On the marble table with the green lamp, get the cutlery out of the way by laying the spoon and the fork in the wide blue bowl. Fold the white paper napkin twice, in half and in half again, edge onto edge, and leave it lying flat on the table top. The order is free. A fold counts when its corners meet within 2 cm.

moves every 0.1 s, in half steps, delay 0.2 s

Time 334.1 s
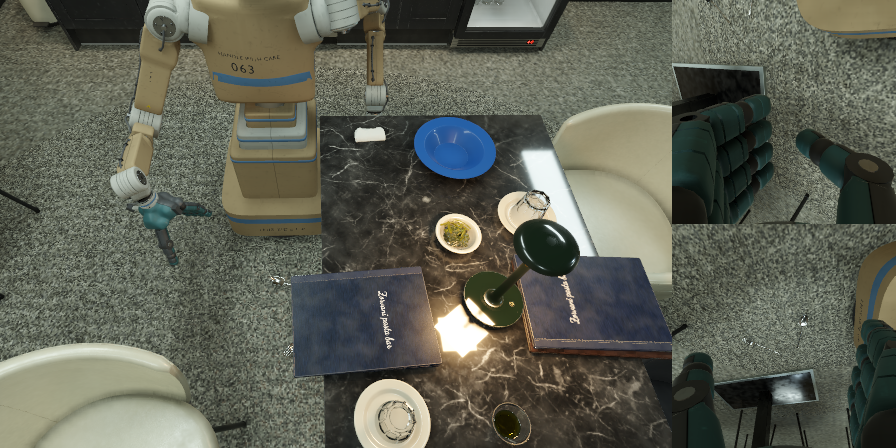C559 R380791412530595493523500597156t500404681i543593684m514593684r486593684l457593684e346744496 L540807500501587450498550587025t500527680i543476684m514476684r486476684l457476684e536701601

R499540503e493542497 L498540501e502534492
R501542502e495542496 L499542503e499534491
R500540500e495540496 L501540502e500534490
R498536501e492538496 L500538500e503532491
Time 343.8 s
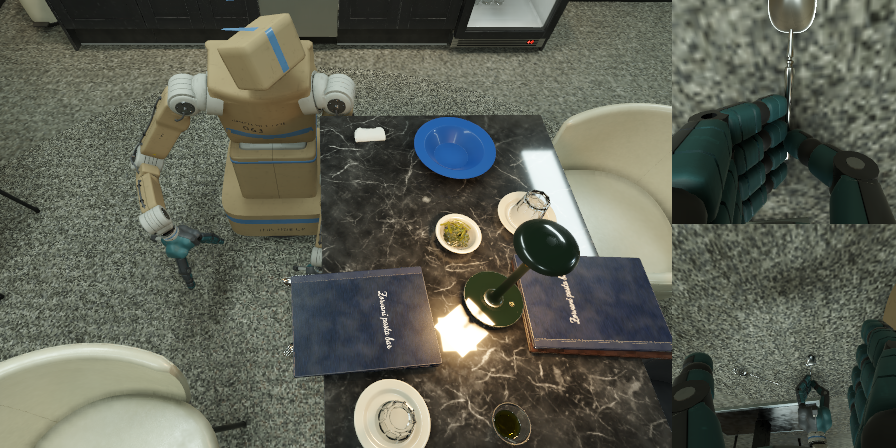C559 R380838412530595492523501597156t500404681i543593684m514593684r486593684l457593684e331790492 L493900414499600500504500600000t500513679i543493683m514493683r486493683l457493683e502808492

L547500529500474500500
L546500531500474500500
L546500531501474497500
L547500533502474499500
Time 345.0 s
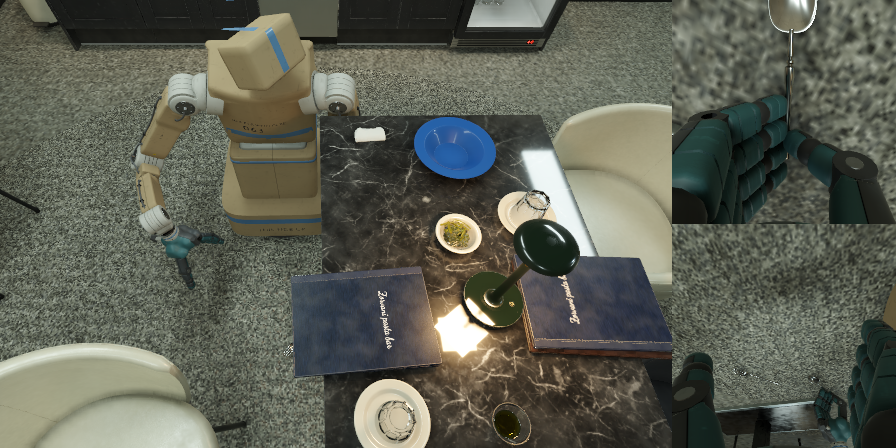C559 R380838412530595492523501597156t500404681i543593684m514593684r486593684l457593684e331790492 L521900432499600500453500588000t500513680i543493683m514493683r486493683l457493683e523807510

L501500502500498500500
hold
hold
L507500503500498500500
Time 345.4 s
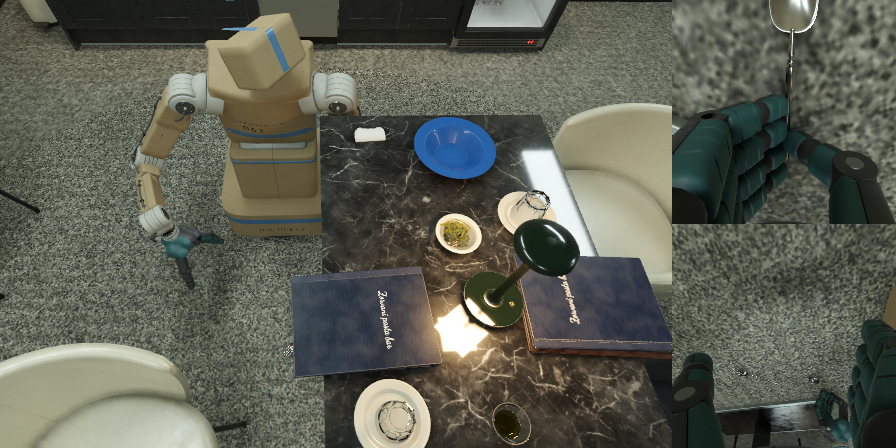C559 R380838412530595492523501597156t500404681i543593684m514593684r486593684l457593684e331790492 L522900432500600500451500587000t500513680i543493683m514493683r486493683l457493683e525807511

L515500504500494500500
L525500507500490500500
L529500507500488500500
L526500506500488500500
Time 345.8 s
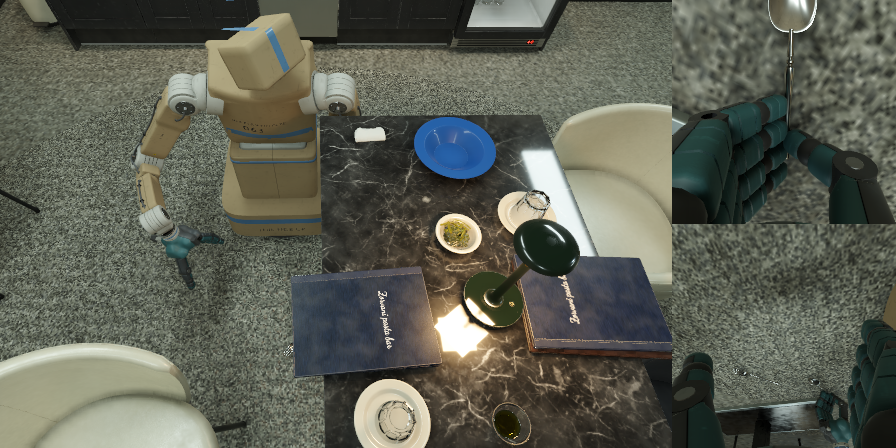C559 R380838412530595492523501597156t500404681i543593684m514593684r486593684l457593684e331790492 L524900433500600500448500586000t500513680i543493683m514493683r486493683l457493683e526807511

L521500505500492500500
Lt500499500
L504500502499498498500t500501500i500499500m500499500r500499500l500499500
Lt500502500i500498500m500498500r500498500l500498500
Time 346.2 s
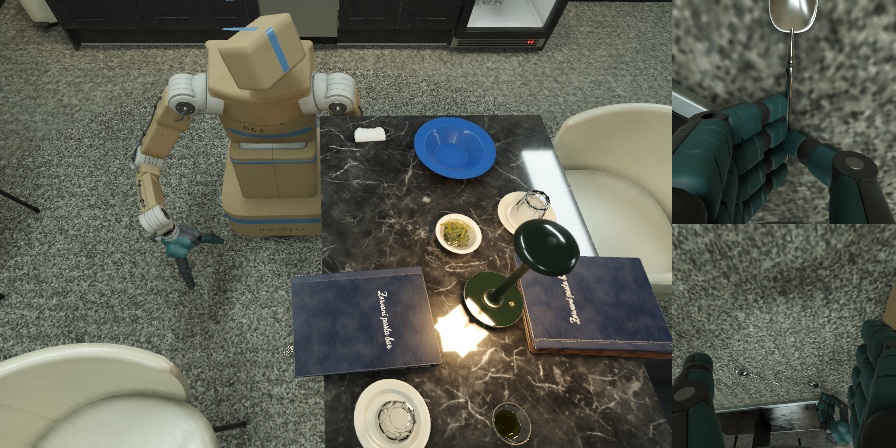C559 R380838412530595492523501597156t500404681i543593684m514593684r486593684l457593684e331790492 L528900434499600500443500582000t500513680i543493683m514493683r486493683l457493683e530805512

Lt500503500i500497500m500497500r500497500l500497500
Lt500503500i500497500m500497500r500497500l500497500
Lt500507500i500493500m500493500r500492500l500493500
Lt500514500i500488500m500488500r500486500l500488500
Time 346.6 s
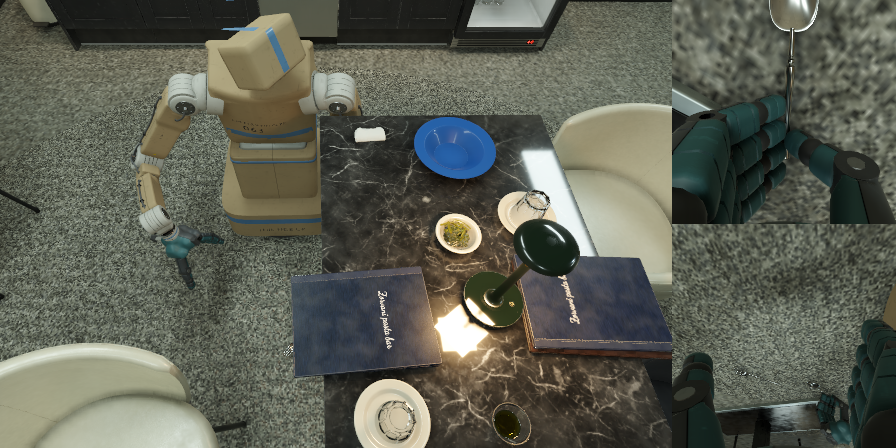C559 R380838412530595492523501597156t500404681i543593684m514593684r486593684l457593684e331790492 L529900434500600500442500582000t500515680i543491683m514491683r486491683l457491683e530805512

Lt500514500r500488500
Lt500507500i500493500m500493500r500493500l500493500
Lt500501500
hold
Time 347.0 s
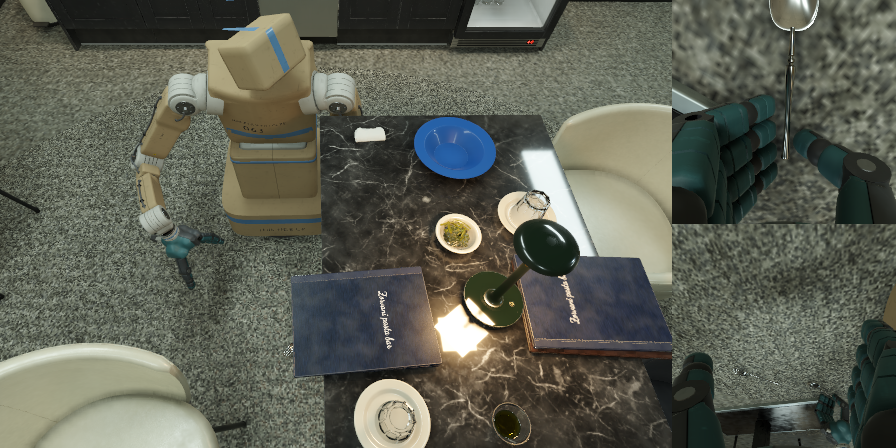C559 R380838412530595492523501597156t500404681i543593684m514593684r486593684l457593684e331790492 L529900434500600500442500582020t500526680i543479683m514479683r486479683l457479683e530805512

L500494500t500503500i500495500m500495500r500495500l500495500
L500482500t500509500i500490500m500490500r500490500l500490500
L498470497t500515500i500485500m500485500r500485500l500485500
L481470486t500515500i500486500m500486500r500486500l500486500
L462476477501502502500
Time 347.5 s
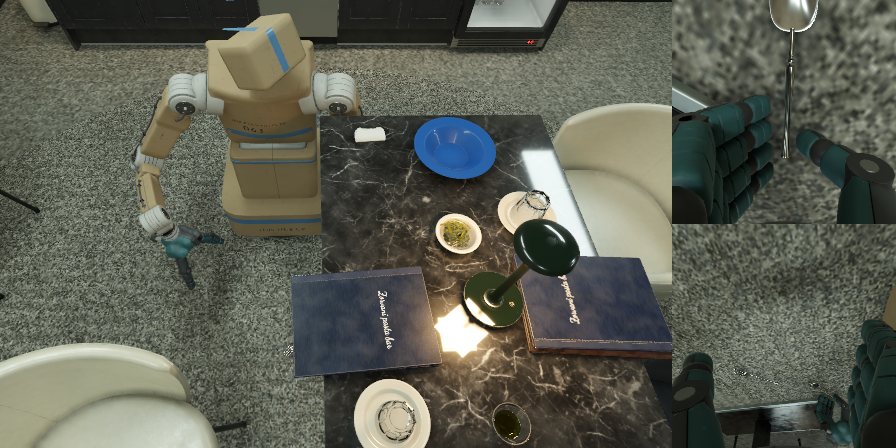C559 R380838412530595492523501597156t500404681i543593684m514593684r486593684l457593684e331790492 L529899434500600500442500582029t500529680i543474683m514474683r486474683l457474683e530805513

L446486467501504502500t500506500
L437494461500506500500
L436498459500506500500
L434498458500504500500
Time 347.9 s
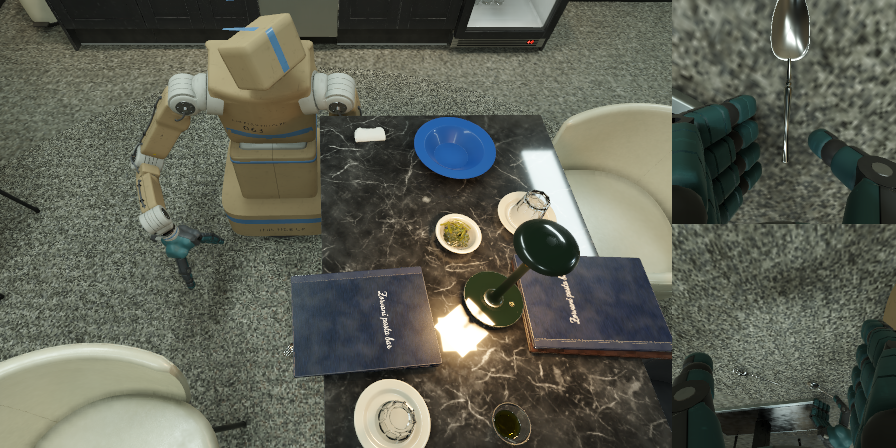C559 R380838412530595492523501597156t500404681i543593684m514593684r486593684l457593684e331790492 L521894429499600500443500582055t500542680i543460683m514460683r486460683l457460683e526807510

L434498458500504500500
L438498463500504500500
L450496469
L465496478498502501500
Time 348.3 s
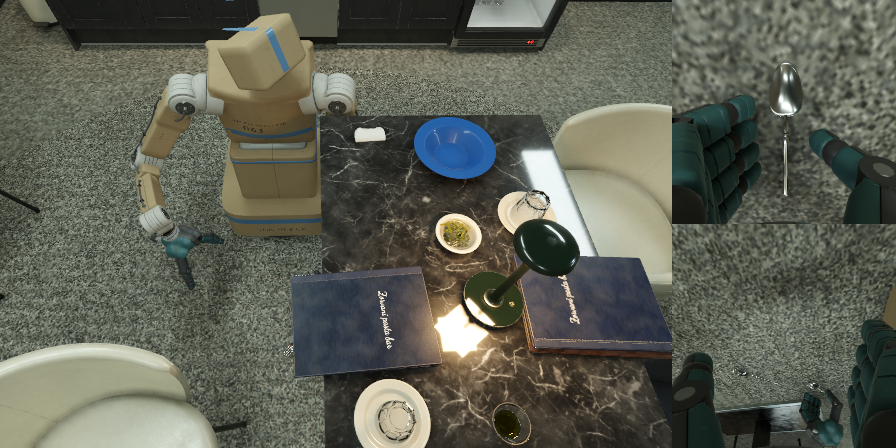C559 R380838412530595492523501597156t500404681i543593684m514593684r486593684l457593684e331790492 L507895421500600500446500584057t500542680i543460683m514460683r486460683l457460683e514809501

L483498490
L493498497
hold
hold
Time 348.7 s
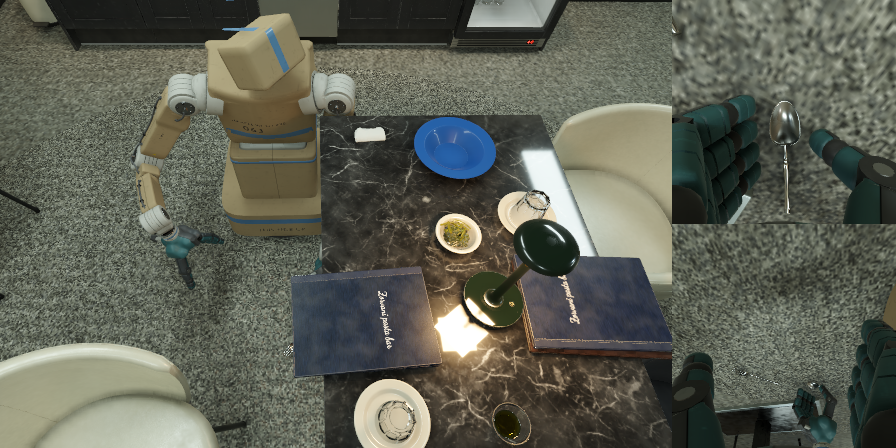C559 R380838412530595492523501597156t500404681i543593684m514593684r486593684l457593684e331790492 L499894416500600500448500585057t500542680i543460683m514460683r486460683l457460683e508809496

hold
L499506503500502500500t500500501
L501516504500504500500t500496500i500501500m500501500r500501500l500501500
L501520504t500498500i500502500m500502500r500502500l500502500
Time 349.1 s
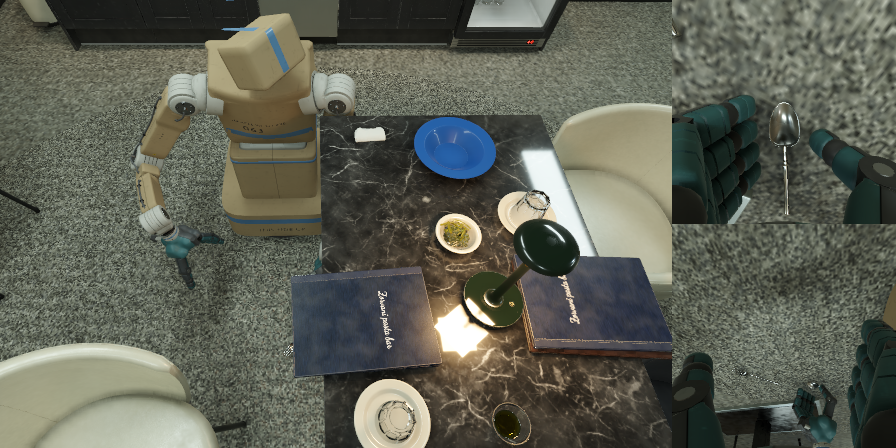C559 R380838412530595492523501597156t500404681i543593684m514593684r486593684l457593684e330790493 L499895416500600500448500585057t500542680i543460683m514460683r486460683l457460683e508809496

L501516502t500497500
L499514503t500492499i500504500m500504500r500504500l500504500
L500512500t500499500i500501500m500501500r500501500l500501500
L500506500t500501500i500501500m500501500r500501500l500501500
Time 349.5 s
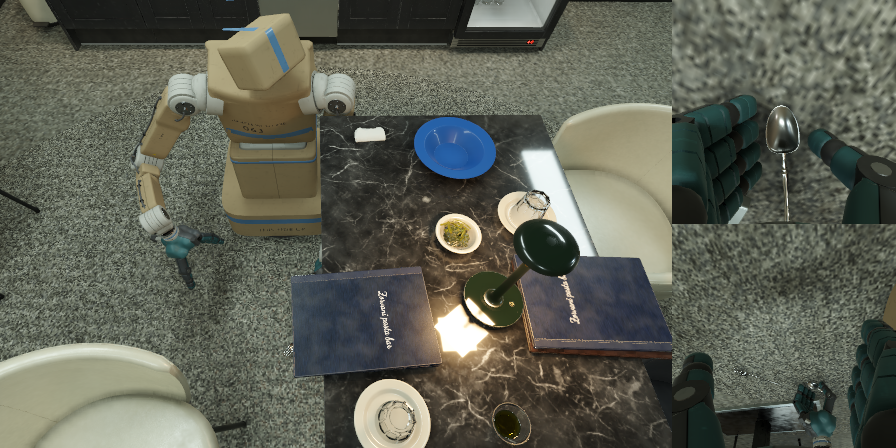C559 R380838412530595492523501597156t500404681i543593684m514593684r486593684l457593684e331790492 L499899416500600500449500586053t500540680i543461683m514461683r486461683l457461683e507809496

L500500500
hold
hold
Lt500496500i500505500m500505500r500505500l500505500
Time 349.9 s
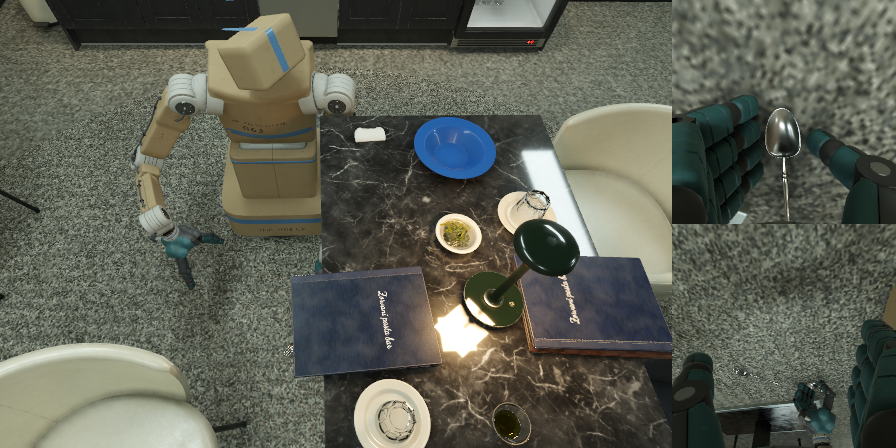C559 R380838412530595492523501597156t500404681i543593684m514593684r486593684l457593684e331790492 L499901416500600500449500586050t500539680i543463683m514463683r486463683l457463683e507809495

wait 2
Lt500496500i500504500m500504500r500504500l500504500
Lt500496500i500504500m500504500r500504500l500504500
Lt500496500i500504500m500504500r500504500l500504500
Lt500496500i500504500m500504500r500504500l500504500
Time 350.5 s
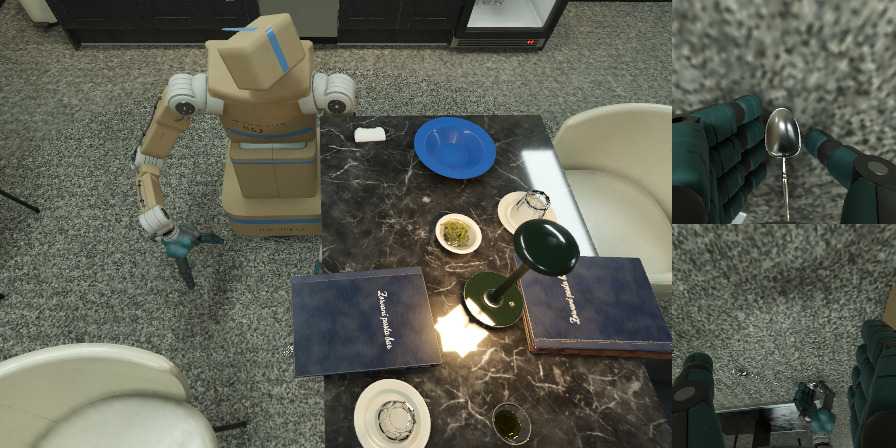C559 R380838412530595492523501597156t500404681i543593684m514593684r486593684l457593684e331790492 L499901416500600500449500586042t500536680i543467683m514467683r486467683l457467683e507809495

Lt500496500i500504500m500504500r500504500l500504500
Lt500496500i500505500m500505500r500505500l500505500
Lt500501500i500505500m500499500r500501500l500505500
Li500505500r500499500l500505500
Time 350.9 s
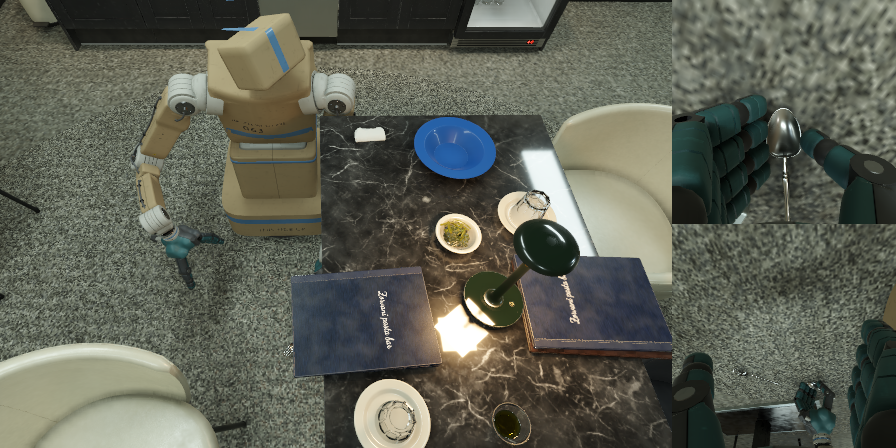C559 R380838412530595492523501597156t500404681i543593684m514593684r486593684l457593684e331790492 L499901416500600500449500586034t500532680i543472683m514472683r486472683l457472683e507809495

Lt500501500i500505500m500498500l500505500
hold
hold
Li500506500l500506500
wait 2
Lt500498500i500501500m500501500r500501500l500502500
Lt500496499i500502499m500502499r500502499l500503499
Lt500494499i500503499m500503499r500503499
hold
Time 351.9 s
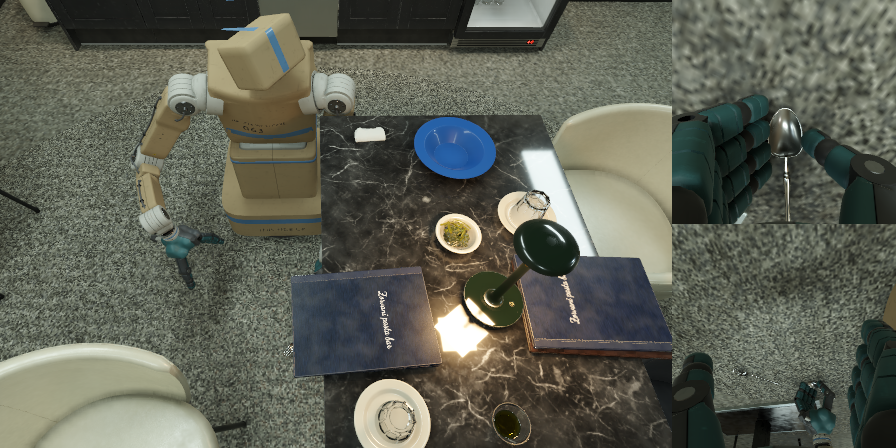C559 R380838412530595492523501597156t500404681i543593684m514593684r486593684l457593684e331790492 L499901416500600499449500586034t500533680i543473684m514473684r486473684l457473684e507809496

Li500503499m500503499r500503499l500503499
hold
hold
L500490500t500495499
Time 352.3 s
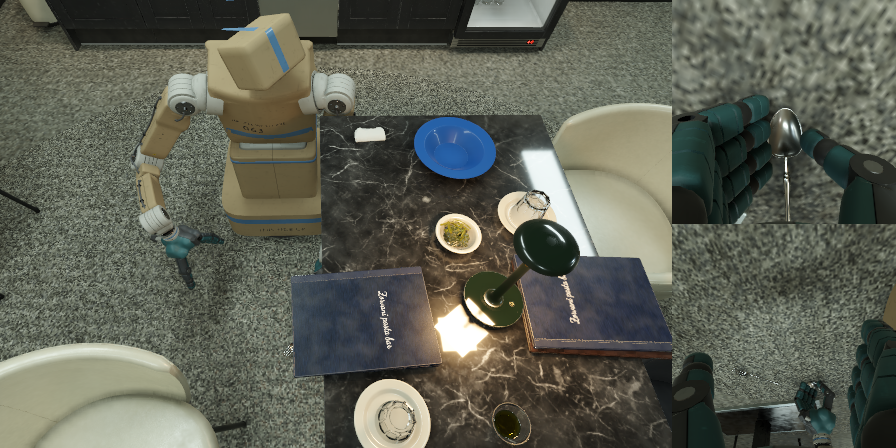C559 R380838412530595492523501597156t500404681i543593684m514593684r486593684l457593684e331790492 L499901416500600500449500586031t500532680i543474683m514474683r486474683l457474683e507809495

L500480500
L500474500t500495499i500502500m500502500r500502500l500502500
L500474500i500502500m500502500r500502500l500502500
L500474500t500500501i500500501m500500501r500500501l500500501
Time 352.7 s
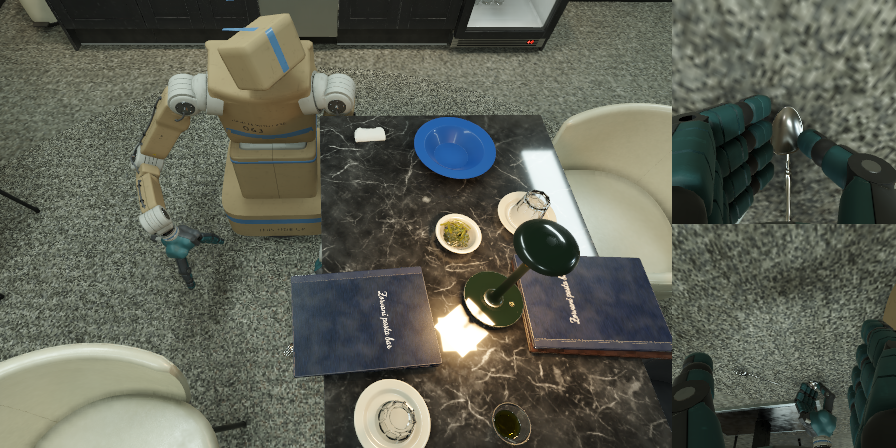C559 R380838412530595492523501597156t500404681i543593684m514593684r486593684l457593684e331790492 L499898417500600500449500586026t500528679i543476683m514476683r486476683l457476683e507809496

L500476500t500498501i500503501m500503501r500503501l500503501
L499484498t500497501i500504500m500504500r500504500l500504500
Li500505500m500505500r500505500l500505500
Lt500496500i500505500m500505500r500505500l500505500
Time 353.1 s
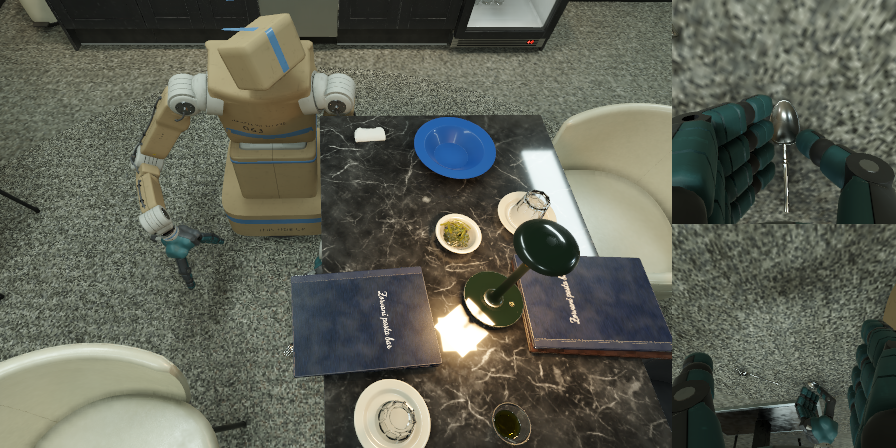C559 R380838412530595492523501597156t500404681i543593684m514593684r486593684l457593684e331790492 L499893417500600500449500586022t500527680i543478684m514478684r486478684l457478684e507809498

Lt500496500i500505500m500505500r500505500l500505500
Lt500496500i500505500m500505500r500505500l500505500
Lt500496500i500505500m500505500r500505500l500505500
Lt500496500i500505500m500505500r500505500l500505500
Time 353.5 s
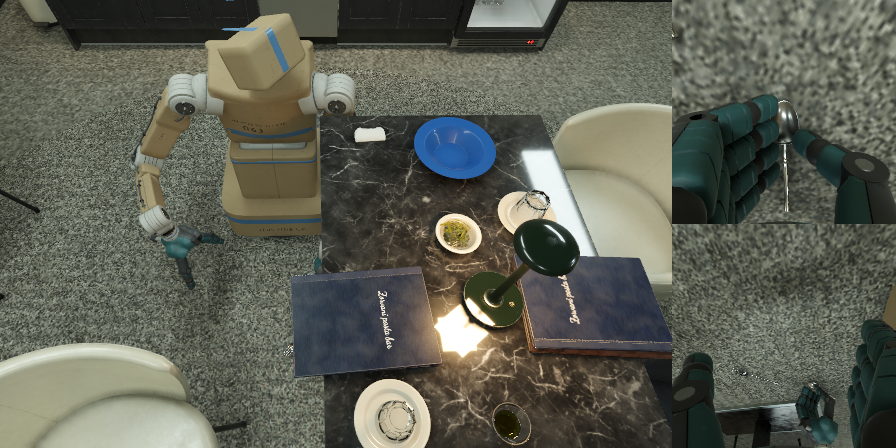C559 R380838412530595492523501597156t500404681i543593684m514593684r486593684l457593684e331790492 L499893416500600500449500586012t500523680i543484683m514484683r486484683l457484683e507809497

Lt500496500i500505500m500505500r500505500l500505500
Lt500496500i500505500m500505500r500505500l500505500
Lt500499500i500496500m500496500r500496500l500496500
L501500502t500505500i500488500m500488500r500488500l500488500
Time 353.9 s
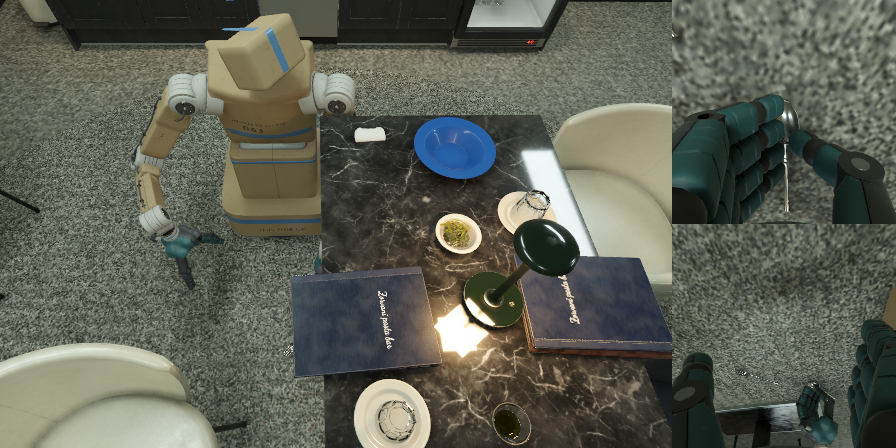C559 R380838412530595492523501597156t500404681i543593684m514593684r486593684l457593684e331790492 L499893416500600500449500586002t500519680i543490683m514490683r486490683l457490683e507809497

L501504502t500512500i500483500m500483500r500483500l500483500
L502508503t500516500i500482500m500482500r500482500l500482500
L501508502t500518500i500485500m500485500r500485500l500485500
L501508502500498500500i500488500m500488500r500488500l500488500
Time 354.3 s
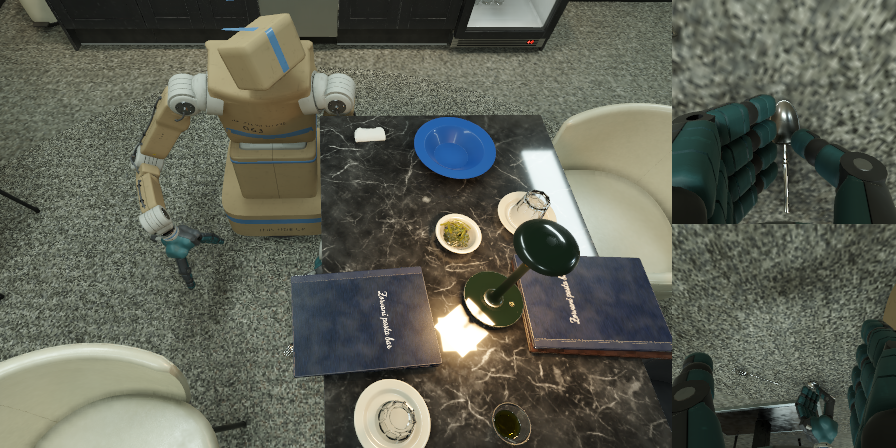C559 R380838412530595492523501597156t500404681i543593684m514593684r486593684l457593684e331790492 L499894417500600500449500586019t500524680i543478684m514478684r486478684l457478684e507809497

L501508502
L501506502
Li500499500m500499500r500499500l500499500
L500502500
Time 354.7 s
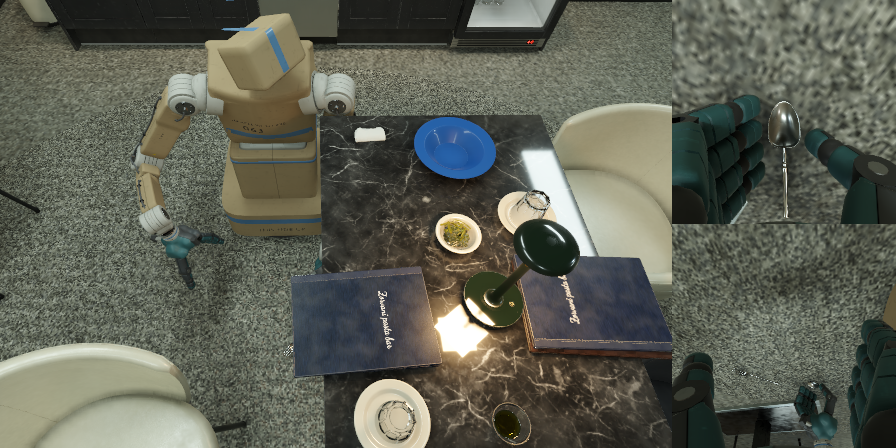C559 R380838412530595492523501597156t500404681i543593684m514593684r486593684l457593684e331790492 L499897417500600500449500586048t500538680i543464684m514464684r486464684l457464684e508809497

L501510502
L499514503
L498514501
L500510500
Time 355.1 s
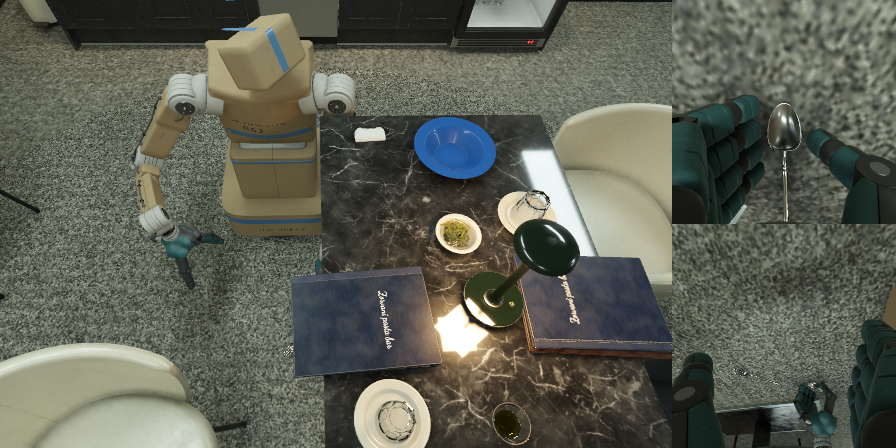C559 R380838412530595492523501597156t500404681i543593684m514593684r486593684l457593684e331790492 L499899417500600500449500586049t500539680i543464684m514464684r486464684l457464684e508809496

hold
hold
Lt500496500i500504500m500504500r500504500l500504500
Lt500495500i500505500m500505500r500505500l500505500
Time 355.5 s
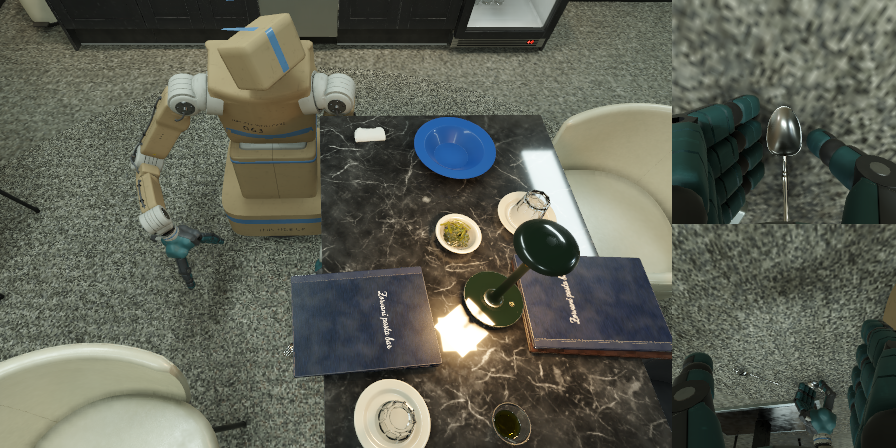C559 R380838412530595492523501597156t500404681i543593684m514593684r486593684l457593684e331790492 L499901417500600500449500586049t500539680i543464684m514464684r486464684l457464684e508809496

Li500505500m500505500r500505500l500505500
Lt500495500i500505500m500505500r500505500l500505500
Lt500495500i500505500m500505500r500505500l500505500
Lt500495500i500505500m500505500r500505500l500505500
Lt500495500i500505500m500505500r500505500l500505500
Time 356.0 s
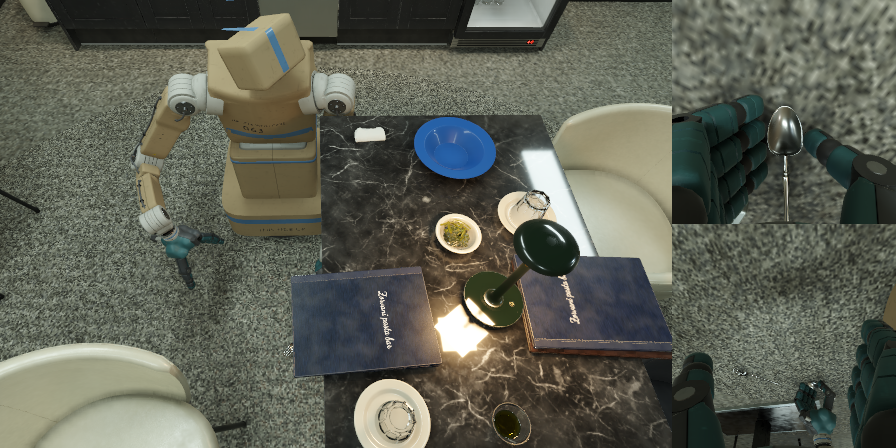C559 R380838412530595492523501597156t500404681i543593684m514593684r486593684l457593684e331790492 L499901417500600499449500586040t500535680i543469684m514469684r486469684l457469684e508809496

Lt500501500i500505500m500501500r500505500l500505500
Lt500501500i500506500r500506500l500506500
Li500506500r500501500l500506500
Li500506500l500506500
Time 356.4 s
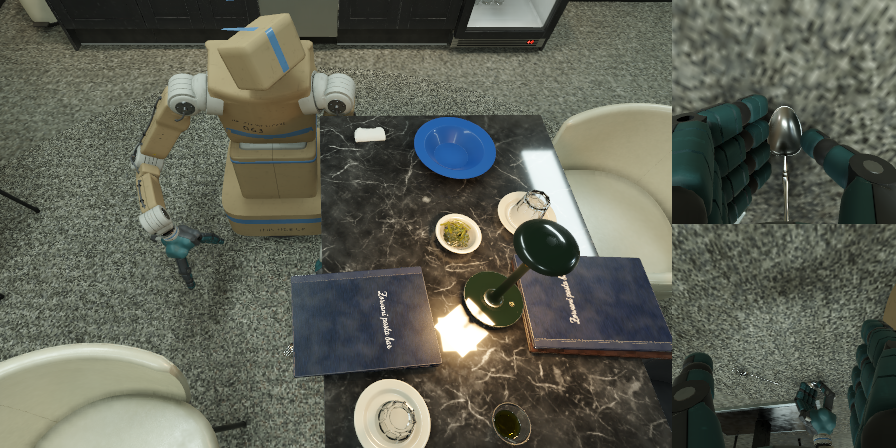C559 R380838412530595492523501597156t500404681i543593684m514593684r486593684l457593684e331790492 L499901417500600499448500586033t500532680i543473684m514473684r486473684l457473684e508809496

Li500506500l500506500
Li500507499l500507499
Lr500499499
hold
hold
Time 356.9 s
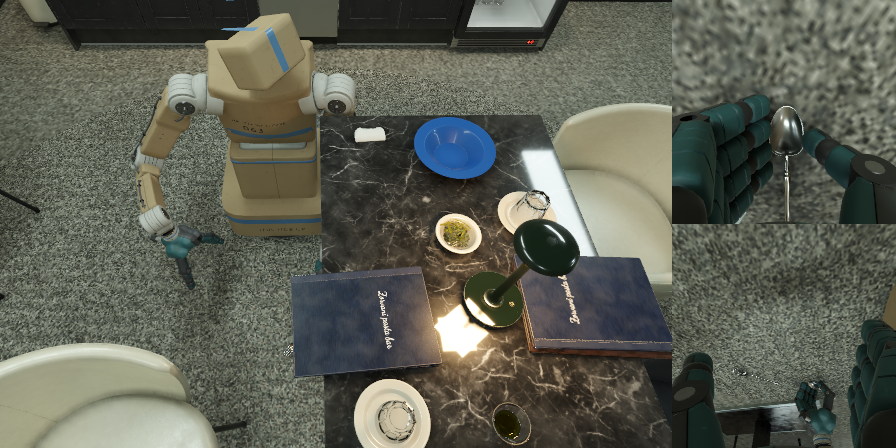C559 R380838412530595492523501597156t500404681i543593684m514593684r486593684l457593684e331790492 L499901417500600499448501586033t500534681i543475684m514475684r486475684l457475684e508809496

hold
Lt500495499i500503499m500503499r500503499l500503499
Lt500487496i500506498m500506498r500506498l500506498
Lt500480493i500509497m500509497r500509497l500509497
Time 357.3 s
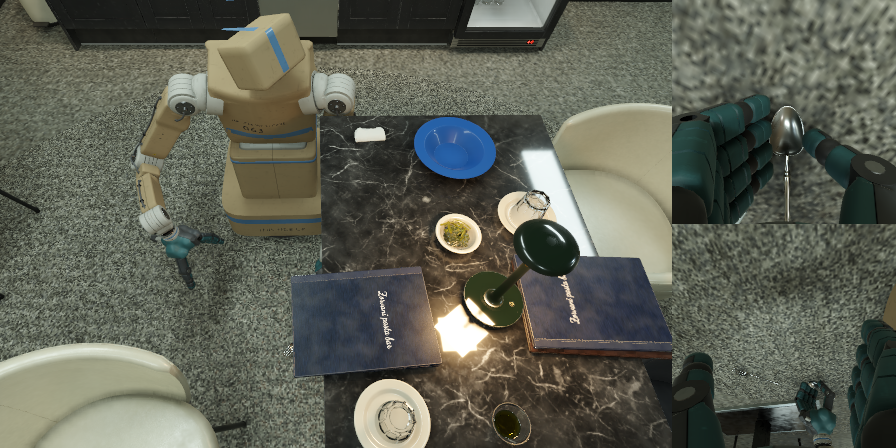C559 R380838412530595492523501597156t500404681i543593684m514593684r486593684l457593684e331790492 L499901417500600499449500586033t500534681i543475684m514475684r486475684l457475684e508809496

Lt500479493i500509497m500509497r500509497l500509497
Li500507498m500507498r500507498l500507498
Lt500490497i500505499m500505499r500505499l500505499
Lt500493499i500505500m500505500r500505500l500505500
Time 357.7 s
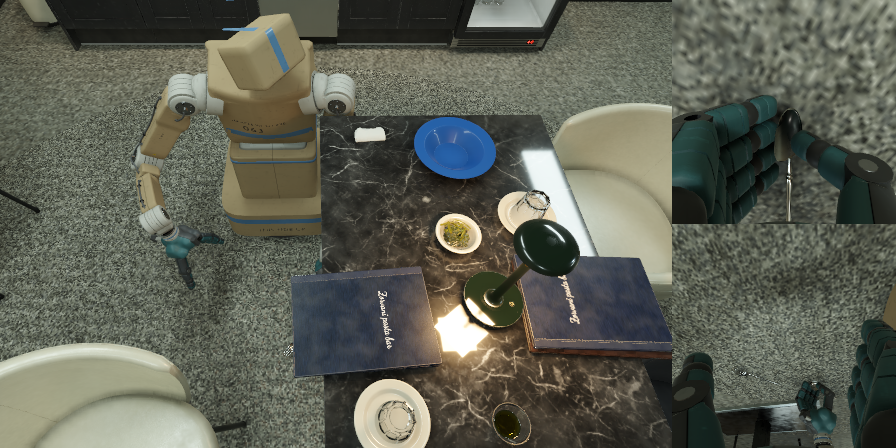C559 R380838412530595492523501597156t500404681i543593684m514593684r486593684l457593684e331790492 L499901417500600500449500586009t500519676i543483681m514483681r486483681l457483681e508809496

hold
hold
L500490500t500494498i500505499m500505499r500505499l500505499
L500482500
